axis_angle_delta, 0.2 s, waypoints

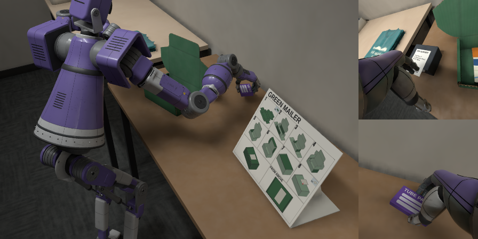R 583 -451 847, 17 12 -98, 67 -74 3, 53, tips 15 12 124, 21 81 126, 3 79 125, -13 77 122. L 392 101 937, -14 -5 -99, -94 -32 14, 84, tips 15 3 125, 21 -96 126, 4 -96 126, -12 -97 122. Base. Camera -930 -1088 1818, 68 46 -57, 52 -85 -7

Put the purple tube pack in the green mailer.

right position: -3.8 -1.3 2.2; rotation: -0.08 0.36 0.93 4.8; gripper: 3.9; thumb: 0.1 1.8 -0.2; index: 0.0 -1.2 -0.1; middle: 0.0 -0.4 -0.1; ring: 0.0 -0.2 0.0
left position: 0.0 -0.1 0.0; rotation: 0.75 -0.66 0.00 0.1; thumb: 0.0 0.0 0.0; index: 0.0 0.0 0.0; middle: 0.0 0.0 0.0; ring: 0.0 0.0 0.0
base: 0.0 0.0 0.0
